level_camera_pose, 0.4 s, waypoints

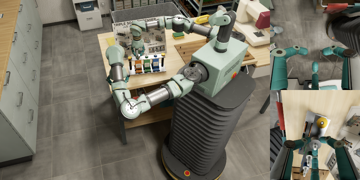R -26 1087 1341, 0 100 0, 11 0 99, 29, tips 0 -22 147, 20 12 147, -19 11 147. L -123 916 860, 0 100 0, 73 0 68, 44, tips 0 30 132, 26 -15 133, -26 -15 133. Base. Camera 1231, -3 74 67, 100 4 0
R493772585500600500511500599029t500500500i500500500m500500500 L469729465500600500573500568044t500500500i500500500m500500500 B500500500

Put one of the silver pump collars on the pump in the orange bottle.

R493772585500600500562500579012t500517490i477486485m521488487
